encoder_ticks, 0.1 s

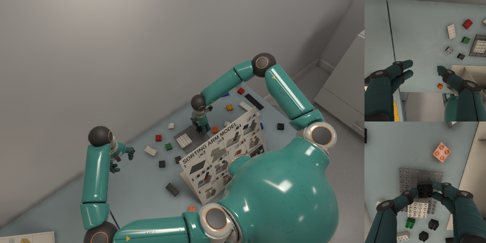R joints 120 39 -110 96 -72 59 66, 471 -39 875, 0 0 -100, -99 -12 0, 25, tips 0 -21 145, 12 21 146, -12 21 146. L joints 101 89 -68 99 -74 99 -55, 464 365 1064, 0 0 -100, -1 -100 0, 49, tips 0 34 145, 12 -32 146, -12 -32 146. Torso joints 450. Base. Camera 4 304 1932, 46 -24 -86, -59 -80 -9
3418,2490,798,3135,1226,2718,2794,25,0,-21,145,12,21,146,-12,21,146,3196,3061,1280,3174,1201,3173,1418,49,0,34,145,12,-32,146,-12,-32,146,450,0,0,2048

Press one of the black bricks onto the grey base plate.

3432,2488,780,3194,1205,2688,2933,10,0,4,133,12,1,139,-12,-1,138,3196,3061,1280,3174,1201,3173,1418,50,0,34,145,12,-33,146,-12,-33,146,450,0,0,2048
